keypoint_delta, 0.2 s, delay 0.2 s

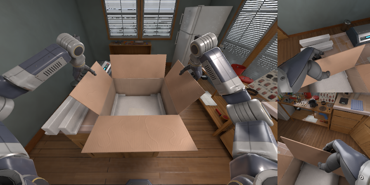R 290 305 511, -34 81 49, 93 38 1, 32, tips 16 21 124, 21 67 125, 4 70 125, -12 71 122, -27 84 109. L -303 305 502, 32 81 50, 93 -38 2, 55, tips 15 -16 125, 21 -102 125, 4 -71 125, -12 -72 122, -27 -71 109. Base. Head 0 41. Camera 1613, 0 66 75, 100 0 0

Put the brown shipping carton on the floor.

R483490502517514495509503495t499506500i500503500m500497500r500492500l500500500 L517490503483515494491501495t500494500i500498500m499501500r500508500l500500500 B500500500 E500500
